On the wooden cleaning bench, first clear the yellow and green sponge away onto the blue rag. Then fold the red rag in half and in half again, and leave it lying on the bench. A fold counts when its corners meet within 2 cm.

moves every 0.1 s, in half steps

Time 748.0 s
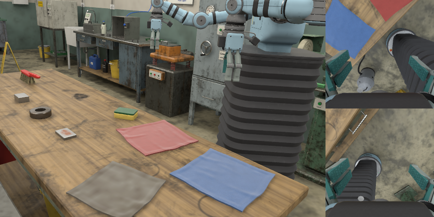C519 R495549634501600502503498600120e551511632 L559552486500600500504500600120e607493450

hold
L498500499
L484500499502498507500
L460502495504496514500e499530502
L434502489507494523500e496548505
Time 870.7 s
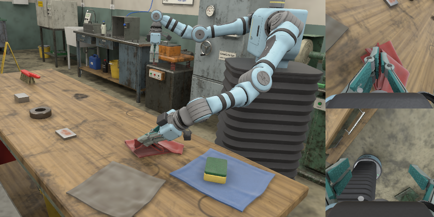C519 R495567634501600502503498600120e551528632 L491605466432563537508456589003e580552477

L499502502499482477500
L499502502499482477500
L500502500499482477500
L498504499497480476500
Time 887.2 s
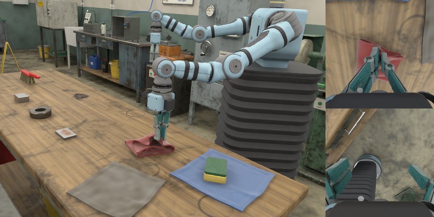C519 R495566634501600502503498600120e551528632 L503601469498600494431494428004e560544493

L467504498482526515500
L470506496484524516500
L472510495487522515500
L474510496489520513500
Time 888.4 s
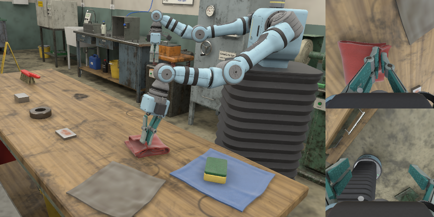C519 R495566634501600502503498600120e551528632 L493605468478596482417472452004e562549495

L494514500501502503500
L496514499501502503500
L498510499499500502515
L496504499500500500510
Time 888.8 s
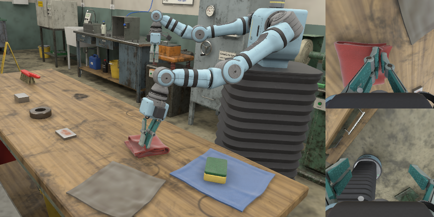C519 R494567634501600502503498600120e551528632 L492608467476596483417471453004e562549495

L491498497500500500520
L489494494499500502500
L490492492496500505524
L490490492
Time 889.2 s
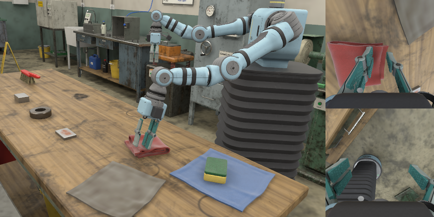C519 R494567634501600502503498600120e551528632 L490607467476595483417470453030e560546496

L491486495499500504505
L497476497499500502500
L504468499500500500503
L506468502
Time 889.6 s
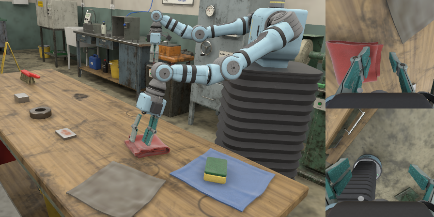C519 R494567634501600502503498600120e551528632 L489602466474595481418468453045e560546495

L506470502501500498500
L504482501
hold
hold
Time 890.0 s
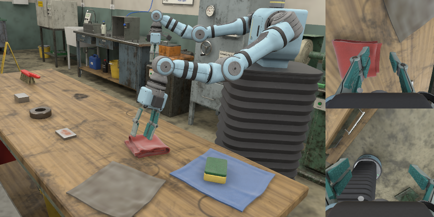C519 R495566634501600502503498600120e551528632 L489598466474595482417469453045e561546494

L506500494496520501500
L513500485489542503505
L518498478486556504500
L521498475486562504500
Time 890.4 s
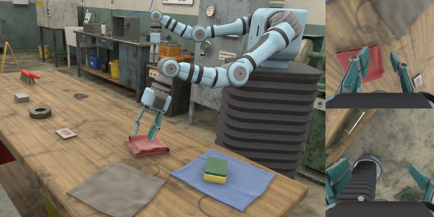C519 R494567634501600502503498600120e551528632 L491598463468593483409465479050e567551490

L521500475484564505500
L520502477482564509500
L518502477482564511500
L516504476479564512500
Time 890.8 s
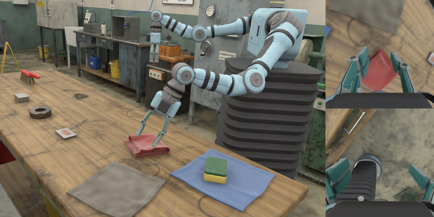C519 R495567634501600502503498600120e551528632 L495598458457590488411461523050e578554481

L516506478479562514503
L513506479480562516500
L511508480479560518497
L511510480479560520497
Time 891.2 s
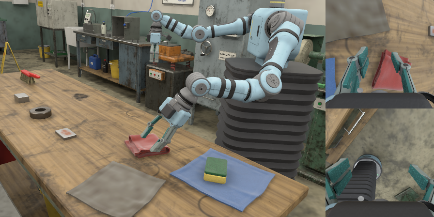C519 R495566634501600502503498600120e551528632 L497599453444583498438459567052e588554473

L511512480480560523500
L511512480480556523500
L509510484480552523500
L509508486480548521500
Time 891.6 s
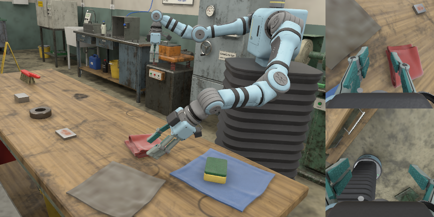C519 R495566634501600502503498600120e551528632 L499602449432571515485466593050e592552469

L506508487484542518500
L506508489487532513500
L504504495491518508500
hold
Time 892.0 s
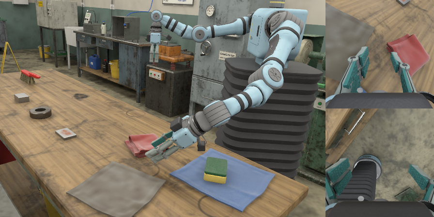C519 R494567634501600502503498600120e551528632 L500603447429565526512475596050e586549470

L500500500
hold
L499500502503498499503
L491498510510486495500
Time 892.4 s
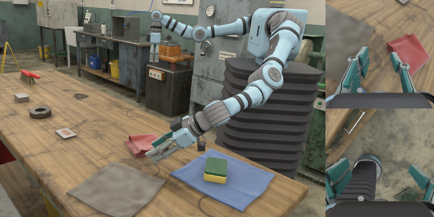C519 R495566634501600502503498600120e551528632 L500603447429566526512475596050e586549470

L484496516520472490497
L482496523528462486500
L480496527533456484493
L480496527535454484500
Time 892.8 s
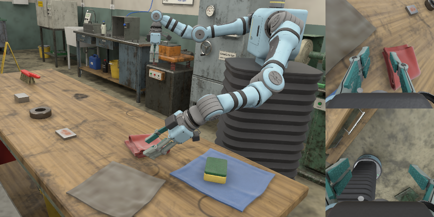C519 R495567634501600502503498600120e551528632 L497603451430568521488460591046e588552471

L480494529535454484500
L478492528535454482500
L476494528535454482497
L476494528535452484500
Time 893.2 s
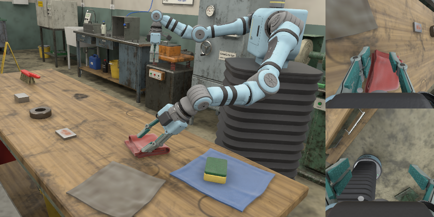C519 R495566634501600502503498600120e551528632 L492602457433573515452443567043e585554475

L477494526534456486500
L480496523530460487500
L482502522527464488500
L485512518522472490500
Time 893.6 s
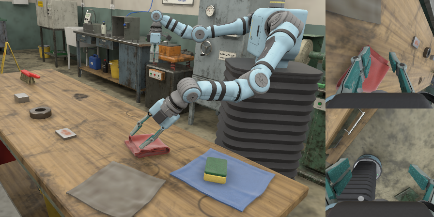C519 R495567634501600502503498600120e551528632 L487602463438578512427438528042e579554479

L489518513516478490503
L496522507508488494500
L501520503503496499497
L504496501500498500500
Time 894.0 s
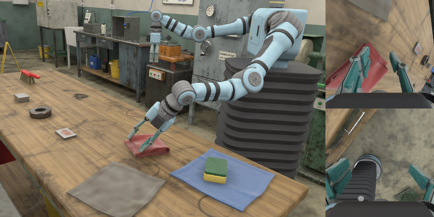C519 R494567634501600502503498600120e551528632 L486606465440579512422439515042e576554482

L504470499
L509458497
L514458496
L509472497
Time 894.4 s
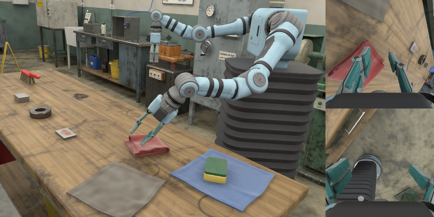C519 R495567634501600502503498600120e551528632 L488600465440580511422439515040e579554479

L504492499502502501500
hold
hold
L505504491490514505504
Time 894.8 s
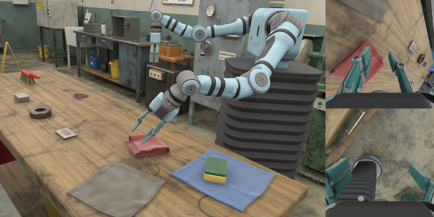C519 R494567634501600502503498600120e551528632 L488598464440579512422439515040e580554478

L512508483477530511503
L518508477470540515500
L519508475467544516500
L521508475467544516500
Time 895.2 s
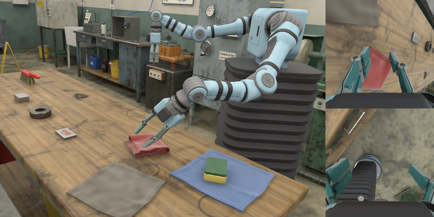C519 R495566634501600502503498600120e551528632 L491599459435575513438438548043e585554475

L521508473467544516503
L519508475465546516500
L516508476465546516500
L518510477467544516500
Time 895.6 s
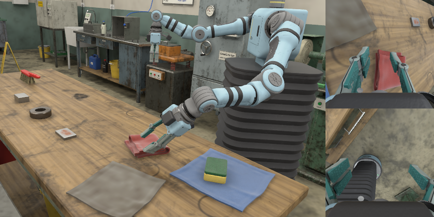C519 R495566634501600502503498600120e551528632 L495601454431570518468448579046e588553471

L521508475467542516503
L520508477468540515500
L517510480473536512500
L514508484478530510500
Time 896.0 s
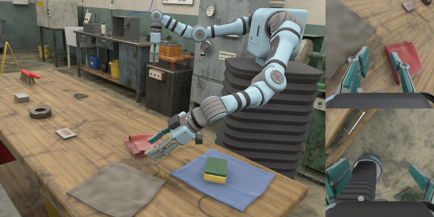C519 R495566634501600502503498600120e551528632 L499603449429567524500466594049e588551470

L511504487480524508500
L507502492488514504500
hold
L500500500498500499500
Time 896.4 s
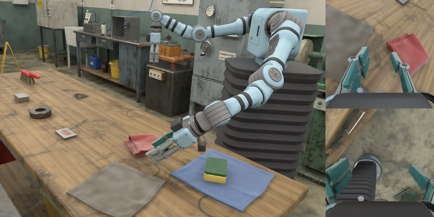C519 R494567634501600502503498600120e551528632 L500603447429566526513475596049e586549470

hold
hold
L498484499500494494510
L497464501500486487523
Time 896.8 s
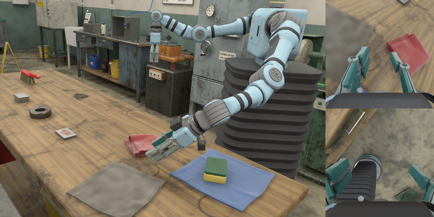C519 R494567634501600502503498600120e551528632 L500602447430567525510475596052e587549469

L497450503499482485500
L494444504499480483516
L492446504499482483500
L493454502499484485510
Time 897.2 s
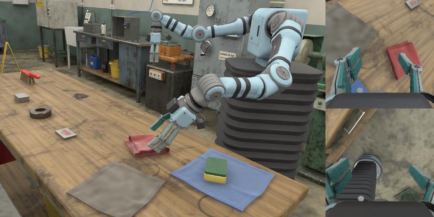C519 R495566634501600502503498600120e551528632 L499591447437576513493477597082e591547466

L493460502500486487500
L496466501501488490500
L498480499500494494500
hold
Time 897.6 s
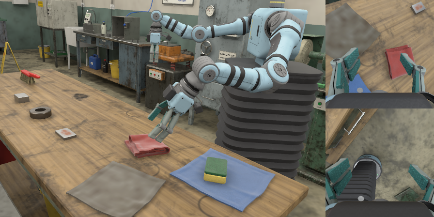C519 R494567634501600502503498600120e551528632 L498584447442581507482478596090e588545466

L499500502500500500500
hold
hold
L494508511513488498494
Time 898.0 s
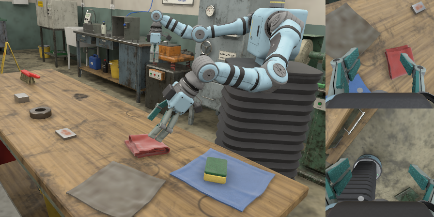C519 R495566634501600502503498600120e551528632 L498584447442581507482478596090e587545466

L488516523526476498486
L482522530532468498500
L479526531537464497491
L479526533539462496500
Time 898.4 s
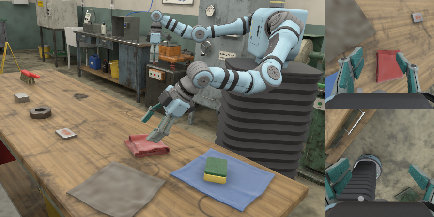C519 R495566634501600502503498600120e551528632 L495588452442580512464461584073e584548470

L479526533537462496491
L478524535537462497500
L479524533537462497493
L480524527535466497500
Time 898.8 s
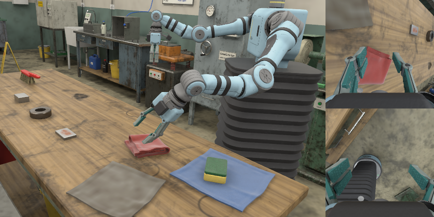C519 R495567634501600502503498600120e551528632 L490595461440577519439439551055e580551475

L484526524530470497496
L487532521523476499500
L489536513515482499500
L493534508509490499500
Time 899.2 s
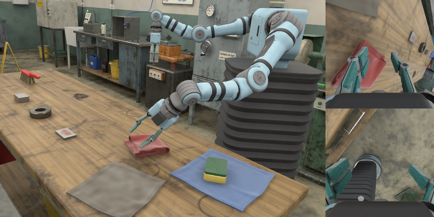C519 R495566634501600502503498600120e551528632 L487602466437575522430433526051e577552479

L499528502
L502516501500498500500
hold
hold
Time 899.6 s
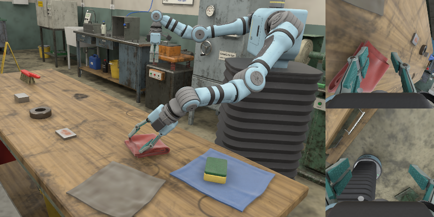C519 R494567634501600502503498600120e551528632 L487606466437574522430433523051e576553481

L503482499497502501500
L504462495496504501506
L509452486487514502500
L514450477476526503512
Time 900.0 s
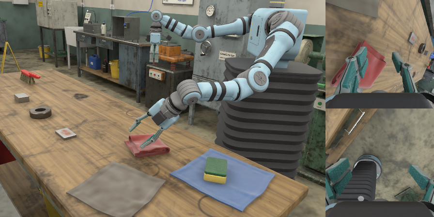C519 R494567634501600502503498600120e551528632 L488599464437575521431434530057e579552478

L519460475468534502500
L520470471465536503509
L523476470463538504500
L523480470463538503509
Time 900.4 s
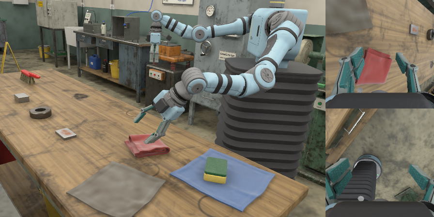C519 R495567634501600502503498600120e551528632 L492592458440578517445445563072e582549473

L521480469463538503500
L520478471465536503507
L519480475468532502500
L516482476470530503505
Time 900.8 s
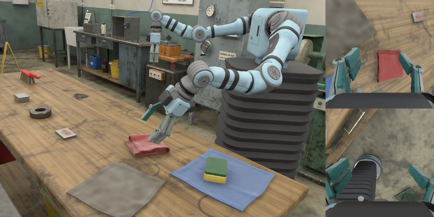C519 R495567634501600502503498600120e551528632 L496587451442581511467464588085e585547469

L513484481474526502500
L511486487480520502500
L507494492489510501500
L503498497
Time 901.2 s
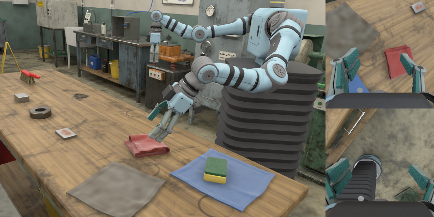C519 R495566634501600502503498600120e551528632 L498584448442581508482478596090e587545467

hold
hold
hold
hold
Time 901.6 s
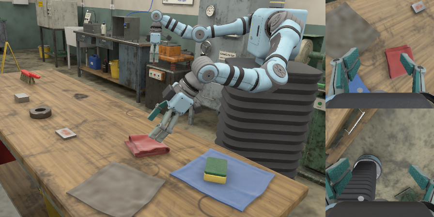C519 R495567634501600502503498600120e551528632 L498584448442581508482478596090e587545467

hold
hold
hold
hold
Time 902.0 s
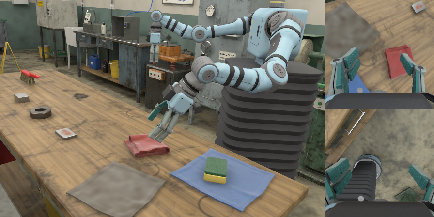C519 R495566634501600502503498600120e551528632 L498584448442581508482478596090e587545467

done
